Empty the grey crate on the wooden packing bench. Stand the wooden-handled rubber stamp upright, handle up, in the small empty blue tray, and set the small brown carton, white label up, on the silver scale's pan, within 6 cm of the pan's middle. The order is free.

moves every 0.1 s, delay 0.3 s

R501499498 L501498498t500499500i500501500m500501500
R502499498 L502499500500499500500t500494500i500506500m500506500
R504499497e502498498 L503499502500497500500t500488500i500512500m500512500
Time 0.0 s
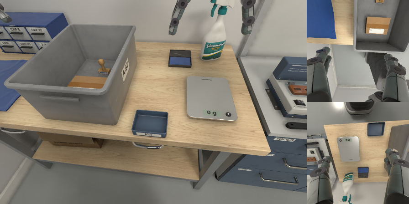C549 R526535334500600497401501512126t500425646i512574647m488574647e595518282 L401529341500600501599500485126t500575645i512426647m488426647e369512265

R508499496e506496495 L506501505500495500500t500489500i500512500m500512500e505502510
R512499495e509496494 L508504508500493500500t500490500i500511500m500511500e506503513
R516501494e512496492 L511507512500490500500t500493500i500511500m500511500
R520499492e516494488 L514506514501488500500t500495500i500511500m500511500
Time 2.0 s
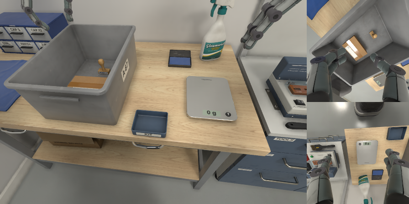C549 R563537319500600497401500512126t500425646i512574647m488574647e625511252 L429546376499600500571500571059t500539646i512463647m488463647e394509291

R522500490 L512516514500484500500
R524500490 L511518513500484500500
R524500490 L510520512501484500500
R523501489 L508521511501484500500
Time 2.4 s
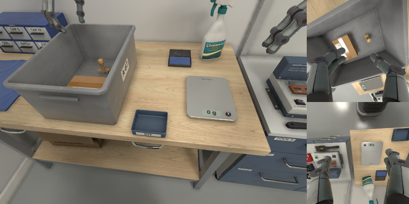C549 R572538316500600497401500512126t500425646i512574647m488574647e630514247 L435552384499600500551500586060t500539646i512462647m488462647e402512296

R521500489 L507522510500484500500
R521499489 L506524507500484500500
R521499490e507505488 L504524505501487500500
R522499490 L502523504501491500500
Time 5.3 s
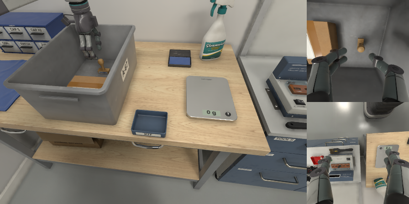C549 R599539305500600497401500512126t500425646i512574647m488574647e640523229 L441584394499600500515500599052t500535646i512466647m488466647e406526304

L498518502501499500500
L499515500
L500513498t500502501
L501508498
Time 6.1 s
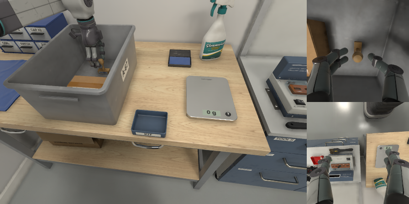C549 R599539305500600497401500512126t500425646i512574647m488574647e640523229 L441596396499600501514500599047t500533646i512469646m488469646e407531306

L500499499
hold
Lt500497500i500502501m500502501
L500498498i500501500m500501500
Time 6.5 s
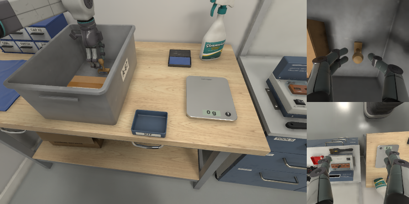C549 R599539305500600497401500512126t500425646i512574647m488574647e640523229 L440596396499600501514499599047t500533646i512469646m488469646e407531306

L501498498t500494499i500504500m500504500
L501498499t500496500i500504500m500504500
Lt500495500i500505500m500505500
Lt500496500i500505500m500505500
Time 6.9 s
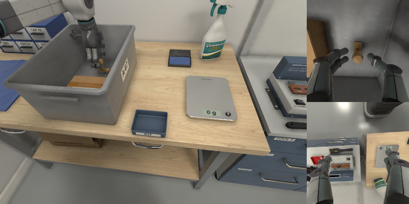C549 R599539305500600497401500512126t500425646i512574647m488574647e640523229 L441596396499600501514499599043t500530646i512470647m488470647e407531306

Lt500495500i500505500m500505500
Lt500495500i500505500m500505500
Lt500495500i500505500m500505500
Lt500495500i500505500m500505500
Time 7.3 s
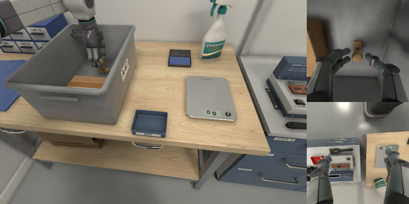C549 R599539305500600497401500512126t500425646i512574647m488574647e640523229 L441596397499600501514499599031t500524645i512476647m488476647e407531306

Lt500495500i500505500m500505500
Lt500495500i500505500m500505500
Lt500495500i500505500m500505500
Lt500501500i500500499m500505500
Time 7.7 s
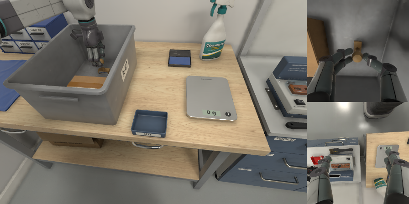C549 R599539305500600497401500512126t500425646i512574647m488574647e640523229 L441596397499600501514499599020t500518645i512482647m488482647e407531306

Lt500497499i500502499m500502499
Lt500493497i500505498m500504498
Lt500489496i500507498m500505498
Lt500492497i500506498m500504498
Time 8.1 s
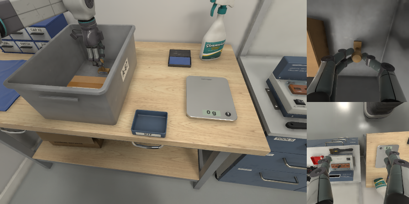C549 R599539305500600497401500512126t500425646i512574647m488574647e640523229 L441596397499600501514499599016t500518646i512483646m488485647e407531306

Lm500505498
Li500506498
hold
hold
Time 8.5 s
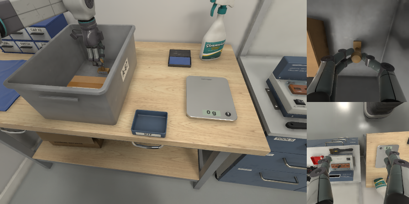C549 R599539305500600497401500512126t500425646i512574647m488574647e640523229 L441596397499600501514499599013t500515645i512484646m488485646e407531306

L499495498t500493497i500507498
L499491498
L500486497t500492497m500506498
L501481497
L500474498
L500468499
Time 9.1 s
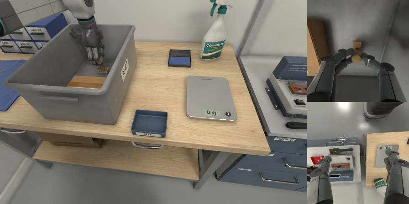C549 R599539305500600497401500512126t500425646i512574647m488574647e640523229 L441594396499600501514499599013t500515645i512484646m488485646e407530306

L501465497i500508498
L502464493t500492497m500507498
L503465490
L503466487t500491497i500508497
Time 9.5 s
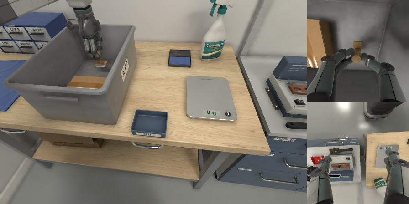C549 R599539305500600497401501512126t500425646i512574647m488574647e640523229 L441583396499600501514499599013t500515645i512484646m488485646e409526305

L504468484
L505469483
L506468483
L506468482
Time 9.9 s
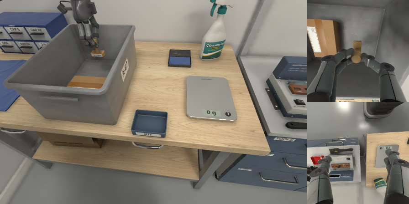C549 R599539305500600497401500512126t500425646i512574647m488574647e640523229 L443569392499600501514499599013t500515645i512485647m488485646e407519302

L506469481
L507471479499500500500
L510473478
L513476477
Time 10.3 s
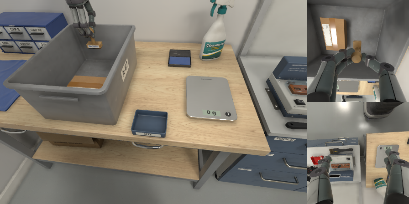C549 R599539305500600497401500512126t500425646i512574647m488574647e640523229 L446556385499600501514499599013t500515645i512485646m488486646e405513298

L515481476
L518485474
L520490474e499491493
L522494473
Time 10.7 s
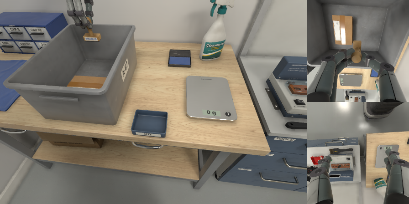C549 R599539305500600497401500512126t500425646i512574647m488574647e640523229 L451546376499600501514500599013t500515645i512485646m488486646e403508295

L522496473
L521498473
L521499472
L521500472
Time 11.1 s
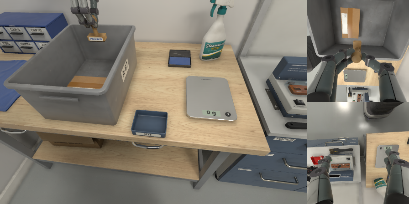C549 R599539305500600497401500512126t500425646i512574647m488574647e640523230 L460543366498600501514500599013t500515645i512485646m488486646e401505291

L522498472
L522497472
L522498473
L522499473e506494498
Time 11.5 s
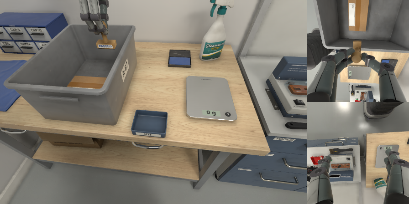C549 R599539305500600497401500512126t500425646i512574647m488574647e640523230 L469543354498600501514500599013t500515645i512485646m488486646e400503289

L522499473e507493498
L521499474e507495499
L522499473e508495500
L521502473
